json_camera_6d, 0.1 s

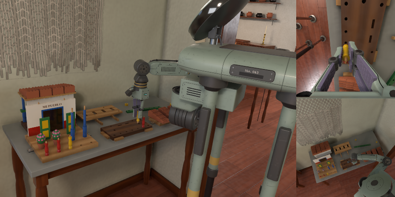R -50 81 1309, -8 94 32, -64 -30 71, 12. Base. Camera 590, 7 -94 -33
{"arm": {"position": [-0.050, 0.081, 1.309], "rotation": [-0.766, 0.149, -0.626, -0.638, -0.297, 0.710], "gripper": 0.012}, "base": [0.000, 0.000, 0.000]}

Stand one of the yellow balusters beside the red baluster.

{"arm": {"position": [-0.048, 0.084, 1.311], "rotation": [-0.765, 0.153, -0.625, -0.639, -0.298, 0.709], "gripper": 0.000}, "base": [0.000, 0.000, 0.000]}
